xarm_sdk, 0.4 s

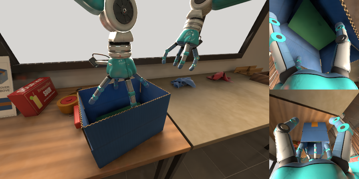R 487 -309 245, -6 25 -97, -85 49 18, 100, tips 0 -57 123, 57 0 123, 0 56 123, -57 0 123. L 415 -57 176, 0 0 -100, 97 25 0, 126, tips 0 73 124, 97 0 108, 0 -72 123, -96 0 108. Base. Head -16 30. Camera 163 -25 346, 83 -24 -50, -27 -96 0
right.set_servo_cartesian([486.6, -309.2, 244.6, 169.3, 10.4, -121.9])
right.set_gripper_position(676)
right.move_thumb(0.0, -57.2, 123.4)
right.move_index(57.0, 0.0, 123.4)
right.move_middle(0.0, 56.5, 123.3)
right.move_ring(-56.5, 0.0, 123.2)
left.set_servo_cartesian([415.4, -57.5, 176.1, 179.9, 0.1, 104.3])
left.set_gripper_position(850)
left.move_thumb(0.0, 72.6, 123.5)
left.move_index(96.7, 0.0, 108.0)
left.move_middle(0.0, -72.3, 123.2)
left.move_ring(-96.5, 0.0, 108.0)
base.move(0.0, 0.0, 0.0)
head.move(-15.9, 30.0)

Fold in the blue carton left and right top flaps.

right.set_gripper_position(680)
right.move_thumb(0.0, -58.1, 123.3)
right.move_index(57.7, 0.0, 123.2)
right.move_middle(0.0, 56.8, 123.3)
right.move_ring(-56.8, 0.0, 123.1)
left.set_servo_cartesian([415.8, -57.2, 207.8, 179.9, 0.0, 104.3])
left.move_thumb(0.0, 72.5, 123.6)
left.move_index(97.3, 0.0, 107.4)
left.move_middle(0.0, -72.0, 123.6)
left.move_ring(-96.4, 0.0, 108.1)
base.move(0.1, 0.0, 0.0)
